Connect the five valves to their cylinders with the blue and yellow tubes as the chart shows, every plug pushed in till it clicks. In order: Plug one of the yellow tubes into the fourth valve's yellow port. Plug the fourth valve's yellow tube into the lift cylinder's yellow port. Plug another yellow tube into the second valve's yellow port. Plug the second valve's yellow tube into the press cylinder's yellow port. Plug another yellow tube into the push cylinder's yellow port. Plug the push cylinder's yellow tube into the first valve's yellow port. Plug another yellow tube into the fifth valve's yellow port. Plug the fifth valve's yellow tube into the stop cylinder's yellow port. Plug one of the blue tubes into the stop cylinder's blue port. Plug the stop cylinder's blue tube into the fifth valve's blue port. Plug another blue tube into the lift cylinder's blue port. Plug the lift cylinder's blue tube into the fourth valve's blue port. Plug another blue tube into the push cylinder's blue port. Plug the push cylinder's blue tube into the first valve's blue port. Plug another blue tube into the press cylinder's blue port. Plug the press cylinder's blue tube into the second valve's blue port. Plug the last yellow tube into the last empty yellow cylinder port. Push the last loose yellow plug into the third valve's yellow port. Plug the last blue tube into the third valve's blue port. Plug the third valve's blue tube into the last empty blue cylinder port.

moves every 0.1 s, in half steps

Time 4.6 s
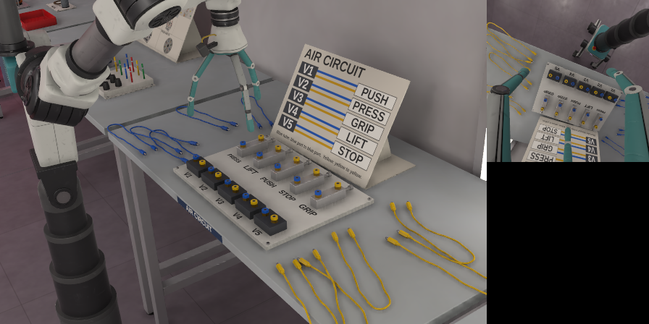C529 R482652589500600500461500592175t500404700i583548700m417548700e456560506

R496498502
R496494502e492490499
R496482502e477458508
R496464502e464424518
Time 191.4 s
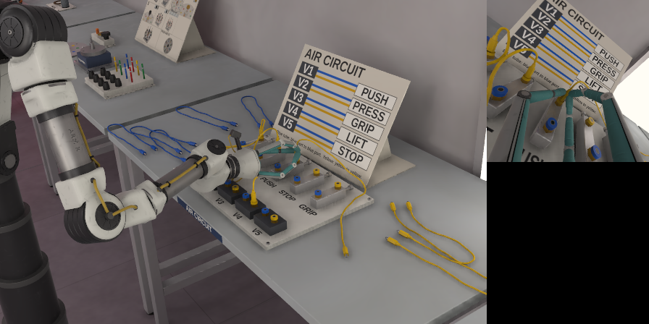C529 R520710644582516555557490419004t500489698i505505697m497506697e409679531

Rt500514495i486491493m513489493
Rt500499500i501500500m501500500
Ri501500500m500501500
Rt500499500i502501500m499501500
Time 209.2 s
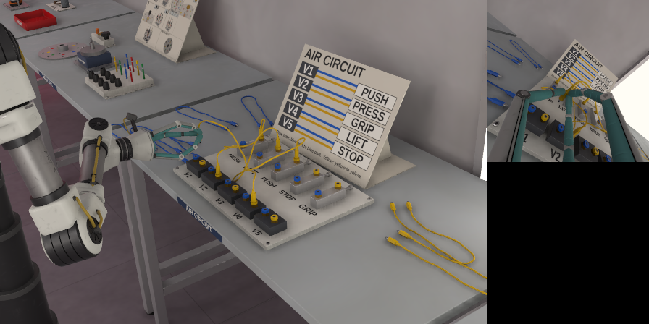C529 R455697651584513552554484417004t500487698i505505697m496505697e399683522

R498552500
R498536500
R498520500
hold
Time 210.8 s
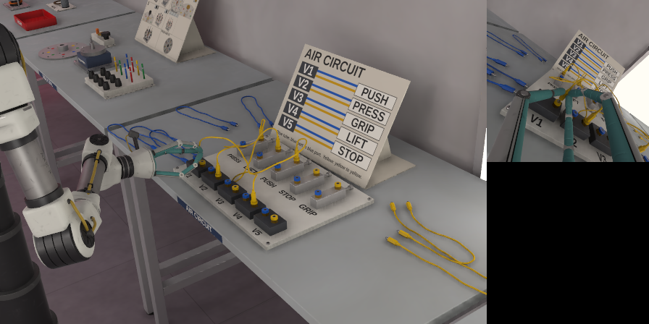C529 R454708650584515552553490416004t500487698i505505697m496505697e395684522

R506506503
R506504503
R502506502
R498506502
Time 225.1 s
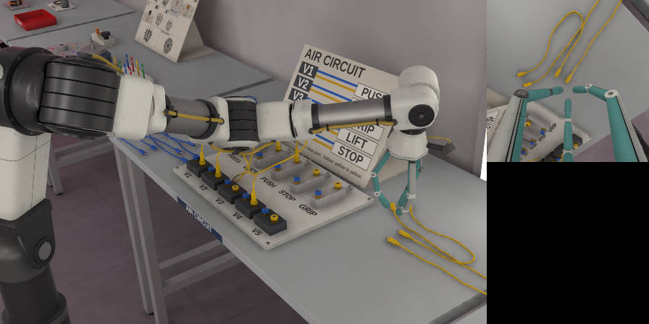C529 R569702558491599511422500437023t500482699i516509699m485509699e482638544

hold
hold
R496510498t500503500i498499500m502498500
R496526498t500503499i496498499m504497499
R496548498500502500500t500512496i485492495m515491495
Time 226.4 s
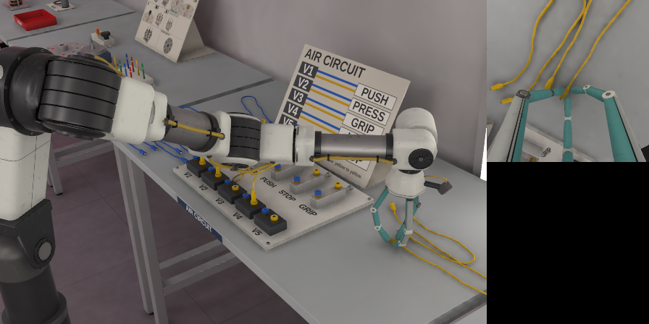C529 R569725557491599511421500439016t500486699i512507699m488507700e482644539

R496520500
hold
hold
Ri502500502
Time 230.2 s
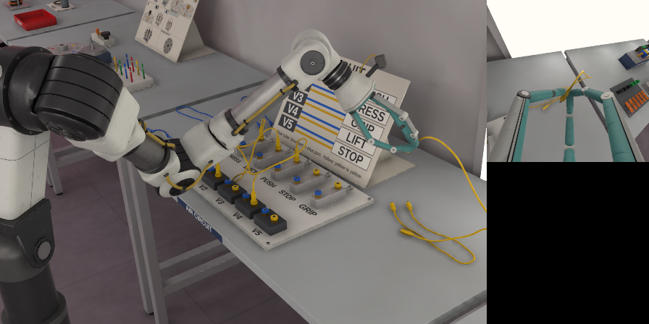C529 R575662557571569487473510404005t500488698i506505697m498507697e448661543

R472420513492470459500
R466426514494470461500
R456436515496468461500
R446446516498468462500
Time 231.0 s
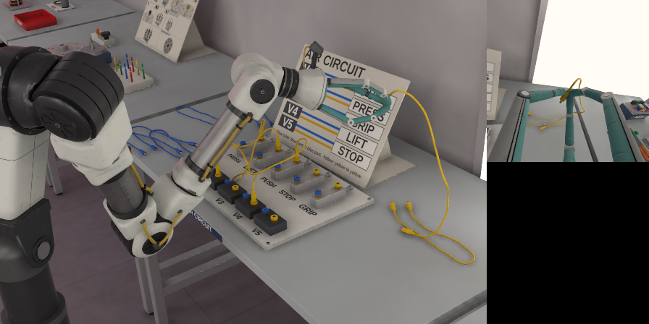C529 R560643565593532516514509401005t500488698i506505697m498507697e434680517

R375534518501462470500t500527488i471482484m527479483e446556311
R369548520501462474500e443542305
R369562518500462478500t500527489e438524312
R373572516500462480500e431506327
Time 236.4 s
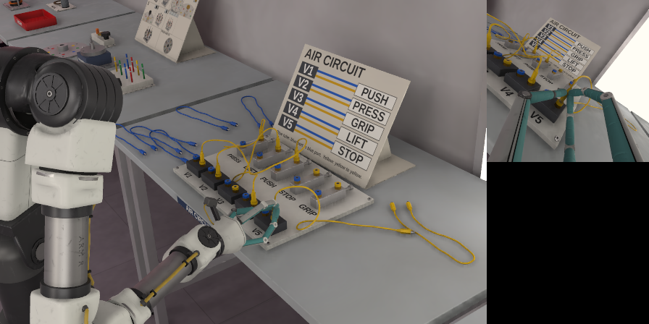C529 R501710575565512575576499435003t500491697i506505698m499507698e414680441

hold
hold
hold
Rt500518493i477486488m521482487
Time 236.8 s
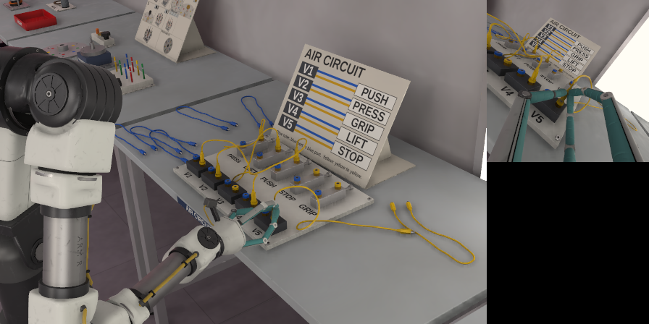C529 R501710575565512575576499435003t500491697i506505698m499507698e414680441

Rt500506498i492495497m507493496
R500510500t500499500i501500500m499500500
Rt500499500i501501500m498501500
Rt500498500i500501499
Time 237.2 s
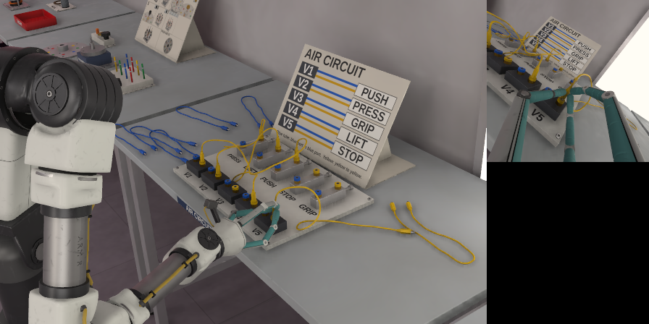C529 R501711575565513575576499435008t500489698i511506699m498507698e414680441

Rt500498500i499501499m497502500
Rt500494500i503502499m493503500
Rt500489501i509504501m487504501
Rt500489501m488503501
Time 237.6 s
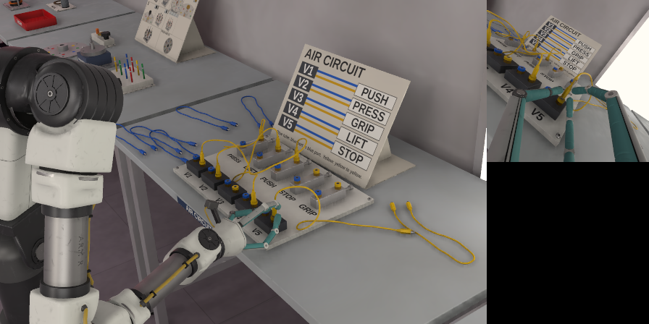C529 R502712575565513575576499435024t500479698i516510699m488511698e414680441

Rt500496501m492501501
R496498500t500501501m496500501
R491494493496500496500
R483492486495500493500
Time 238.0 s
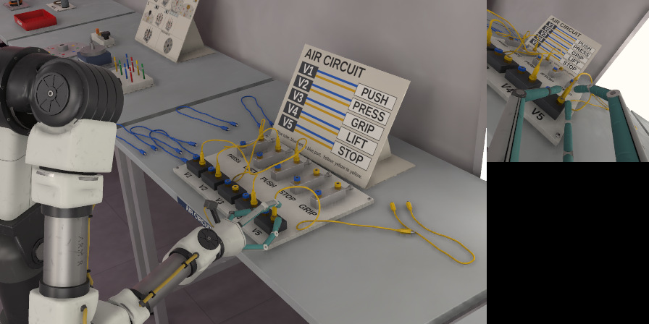C529 R501712574565513575576498435030t500478700i518511699m482511699e413680441

R480488482491498491500
R478488481491498491500
R482490484491498491500
R485494486
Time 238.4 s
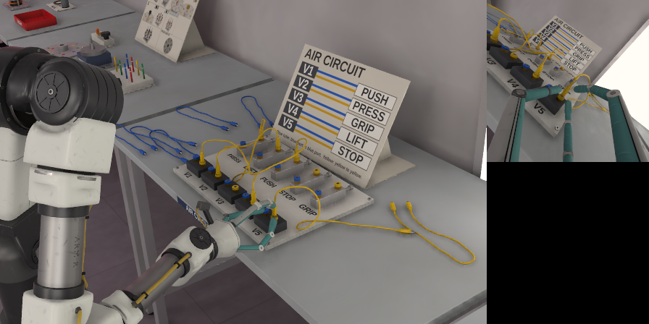C529 R498710571565514575576491436030t500479700i518511699m482511699e412678438

hold
hold
hold
hold
R505498509t500503500i498499500m502498500
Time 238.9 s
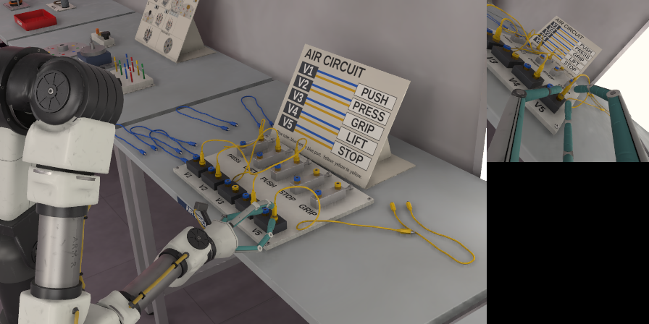C529 R497710571565514575576490436030t500479700i518511699m482511699e411677437

R512498515t500504499i497498499m504497499
R518498522t500512496i485491495m515491495
R518500522t500501500i500500501m501499500
R514498520t500508498i491495497m510494497
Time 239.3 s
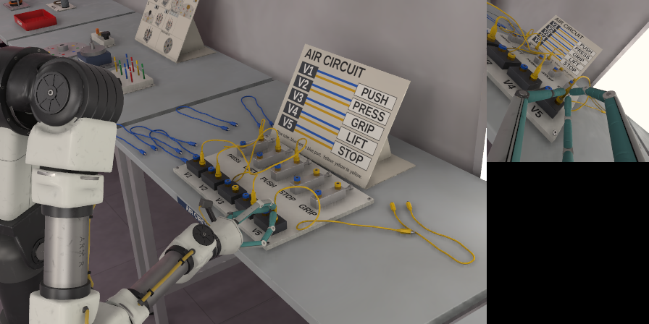C529 R500710574565513575576490436014t500486698i511507698m490506698e415679438

R512500515498500500500t500495502i506504503m493504503
R509498513e515508510
R507498511m491505503e509506509
Rt500498501e503504506
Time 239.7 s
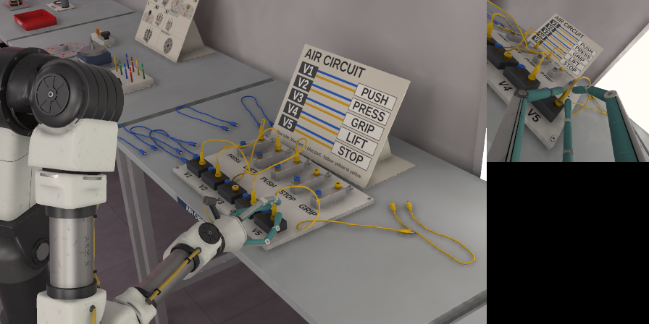C529 R502710576565514575576489436023t500483699i515509700m485509700e417680440

Ri501500500m499500500
hold
Rt500503500i498498500m503498500
Rt500505498i494497498m506497498
Rt500513496i483490494m517490494
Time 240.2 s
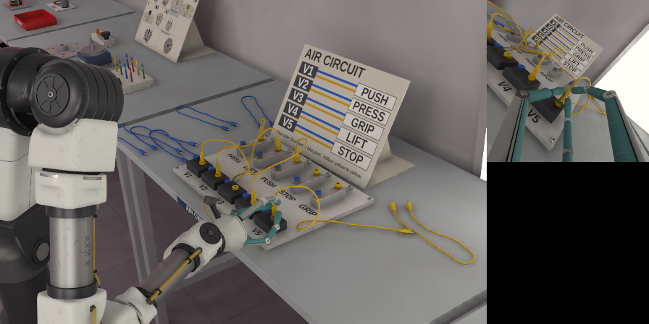C529 R502710576565514575576490436015t500486699i511507698m488507699e417680441

Rt500502499i497498499m503498499
Rt500510497i490493496m510493496
Rt500518494i483488492m518488492
Rt500521492i479486489m522485489
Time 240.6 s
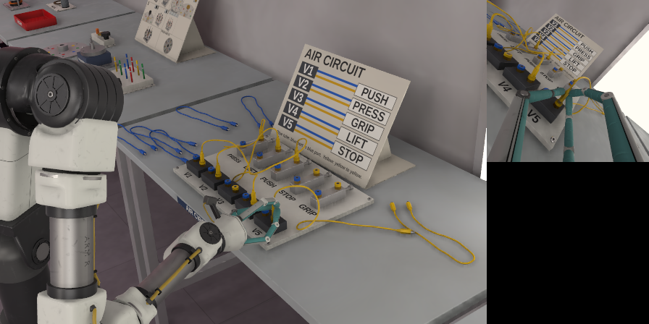C529 R502710576565514575576490436006t500487698i505505697m496506697e417680440

Rt500526489i474483485m525483485
Rt500519493i482488491m516487491
Rt500518493i483488491m515488492
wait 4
R498500500
hold
hold
R496500500m514487492
Rt500519493i481487490m516486491
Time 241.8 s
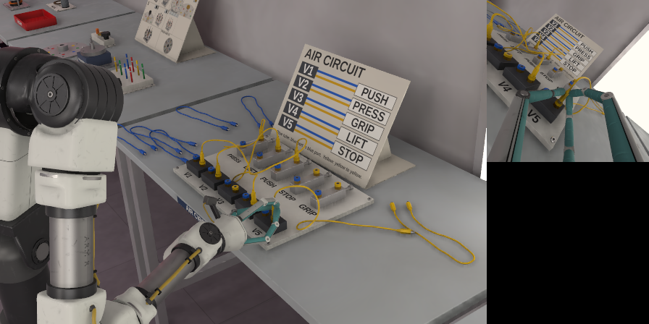C529 R502710576565514575576490436005t500487698i505505697m496506696e417680441

R496506500t500522491i478485488m519484489
R496512500t500525490i475483486m522482487
R496516500t500526489i473482484m524481486
R498518500m523481486
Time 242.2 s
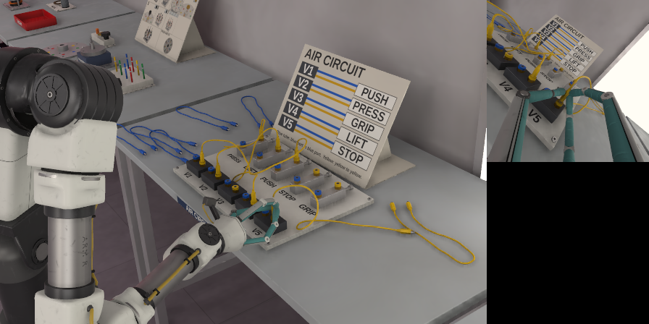C529 R502710576565513575576490436005t500488698i506505697m498506696e416680441

R498520498i471482484m521481487
R498520496
R501520494i470484484m519481487
R504522496
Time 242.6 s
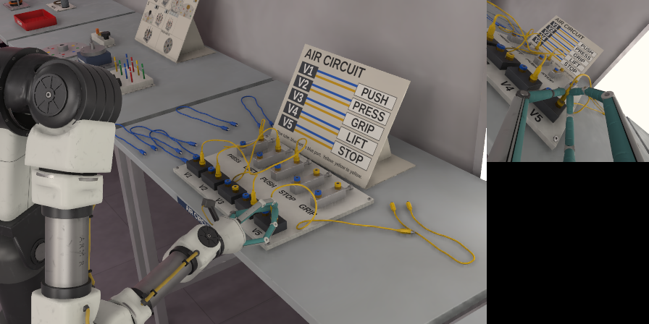C529 R501711576565512575576490436005t500488698i508504697m500506696e415680442

hold
R504522500i470483484m521482486
R502522500
R500524498
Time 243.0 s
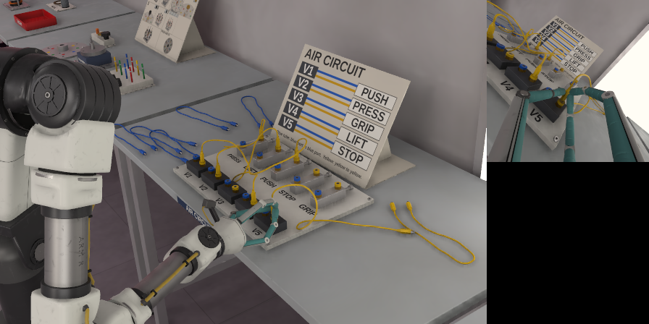C529 R501711576565512575576490436006t500488698i509505697m501506695e415681443

hold
R502522496496502502500
hold
hold
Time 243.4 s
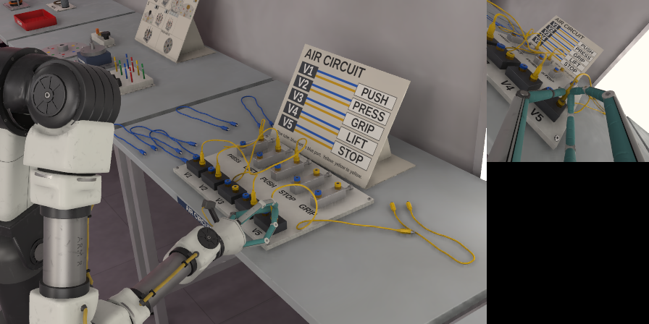C529 R501712576565512575576490436007t500488697i510505697m502506695e414681443

R502512496
R502504498
R502498498
R502494498
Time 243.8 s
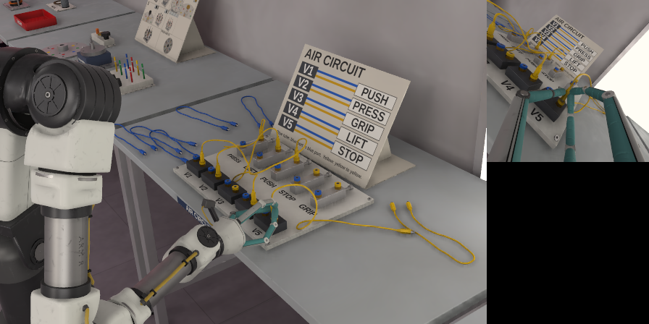C529 R501711576565513575576490436006t500488697i509505697m502506695e415681442

hold
hold
hold
R500502500
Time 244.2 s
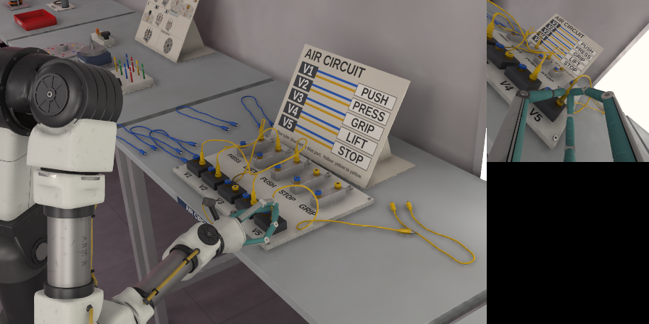C529 R501711576565514575576490436005t500488697i508505697m501506695e416680441

R500506500
hold
hold
hold
Rt500513495i484491493m510490494
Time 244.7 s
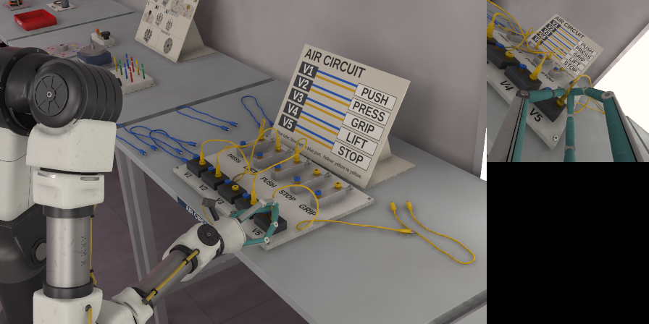C529 R501711576565513575576490436006t500488697i508505697m501506695e416680441

Rt500501500i499500500m500500501
Rt500499500i501500500m499500500
Rt500499500i501500500m498501500
Rt500499499i500500499
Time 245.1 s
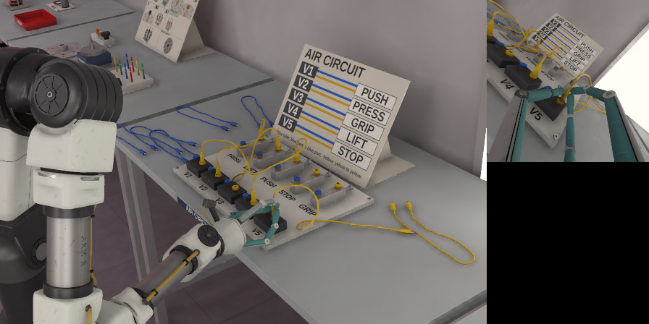C529 R502712576565514575576489436011t500486698i512506698m500507695e416680441

Rt500498500i500501499m497501500
Rt500493501i505503500m489504502
Rt500492501i507504501m486504503
Rt500495501m488502503
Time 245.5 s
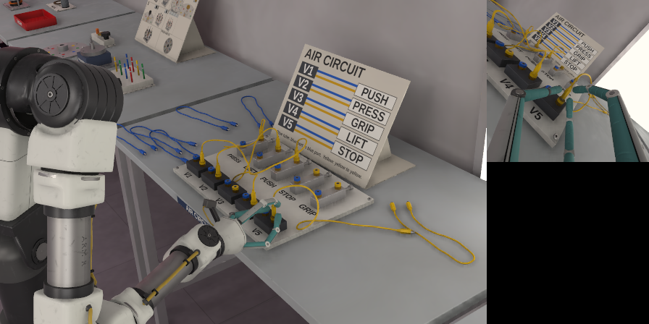C529 R502712576565514575576489436026t500478699i518510699m488511698e416680441

Rt500500501i502502501m492501502
R496496498t500501501
R491494491
R486494484m499500501
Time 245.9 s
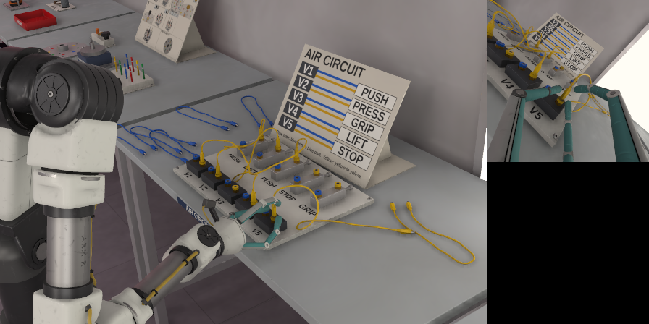C529 R501712575565514575576489436030t500479700i518511699m482511699e415680441

R482492480
R480492480
R482492482
R484494484
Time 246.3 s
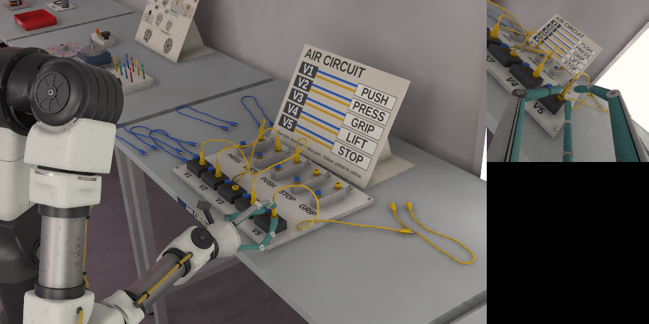C529 R498711572565514575576489436030t500478700i518511699m482511700e412678438

R487494489
hold
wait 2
R498498500
hold
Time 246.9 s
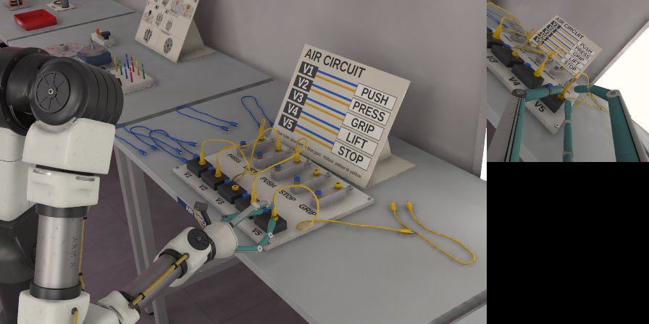C529 R497710571565514575576489436030t500478700i518511699m482511700e410677437

hold
R505500509t500501500i500499500m501499500
R510500517t500508497i491494497m510494496
R516500522t500502500i499499500m502498500
R516498522t500505499i494497498m506496498
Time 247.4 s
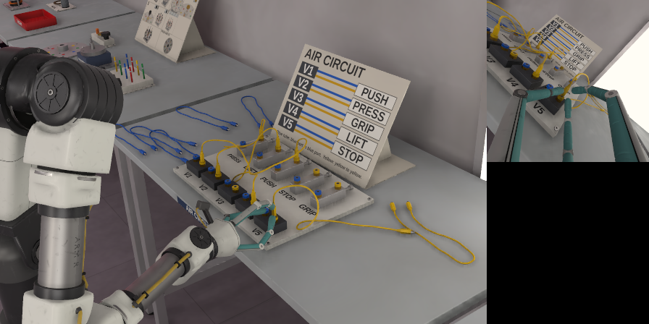C529 R499710572565514575576489436018t500484698i513508698m488507698e413678438

R514498520t500514496i484491494m517490494
R510500517t500502500i498499500m502499500
R507500513t500494502i507504503m492505503
R505498511m488507504
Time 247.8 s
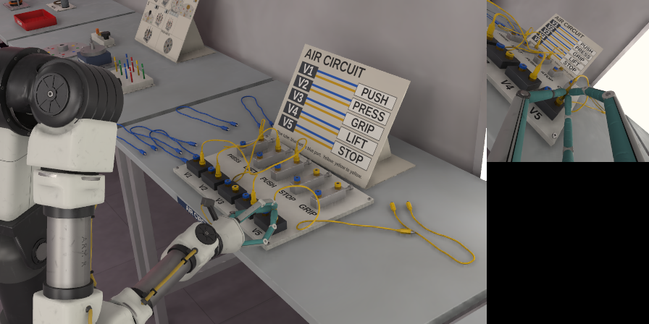C529 R501710575565514575576489436012t500486698i511506698m491506698e416680440

Rt500496501i505503502m492504502
Rm498501501
hold
Rt500502500i498499500m502499500
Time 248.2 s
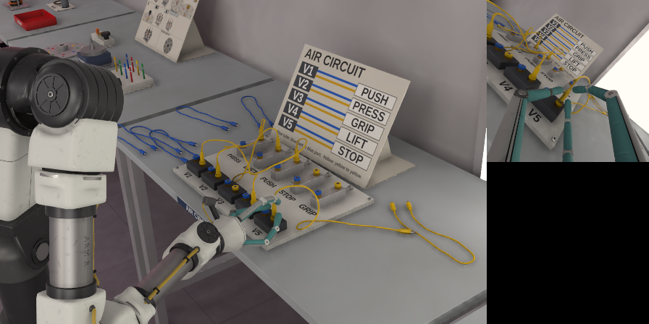C529 R502710576565514575576489436024t500482699i516509700m484509700e417680440

Rt500503499i495498498m505497498
Rt500512496i485491494m516491494
Rt500501500i498499500m502499500
Rt500509497i490493496m511493496
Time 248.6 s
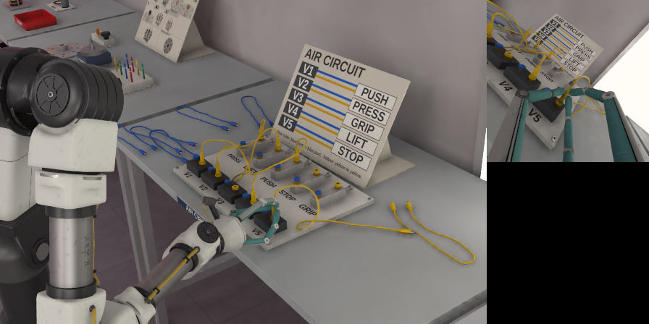C529 R502710576565514575576489436011t500486698i508506697m492507698e417680440

Rt500520492i480487491m519486490
Rt500526489i474483486m526481485
R498500502m522482487
Rt500518494i483487492m513485493
Rt500517494i485487492m511485493
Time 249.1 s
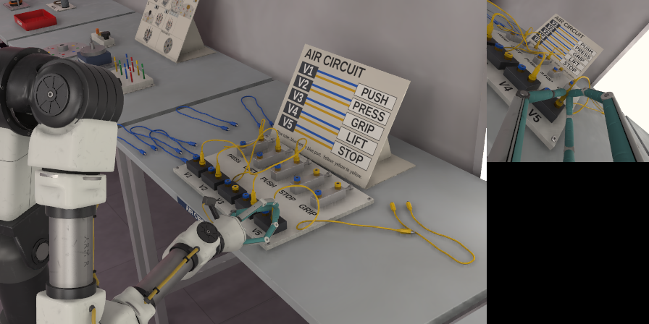C529 R502710576565514575576489436004t500489697i505505697m496506696e417680441

Rt500519493i481485490m514482491
Rt500523491i478483488m518480489
Rt500525490i475481486m520477487
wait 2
R498500500m519476486
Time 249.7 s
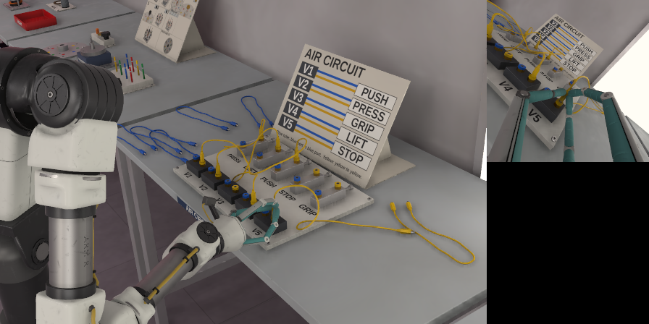C529 R502710576565514575576489436004t500489697i505504697m496506697e417680441

R496500498
R496506498
R496512498
R496514498t500526489i477481486m518475486
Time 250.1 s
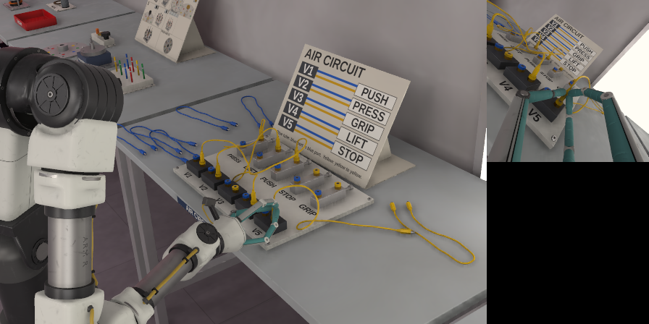C529 R502710576565513575576489436004t500489697i506504697m497506697e416680441

R496516498
R496518498t500525490m517475487
R496518496
R498520496m515474487
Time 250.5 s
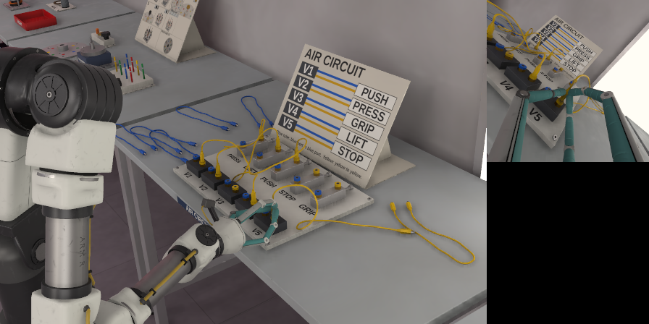C529 R501711575565512575576489436004t500488697i507503697m498505697e415680441

R500520498
R502520500m513474487
R502520502
R498516502
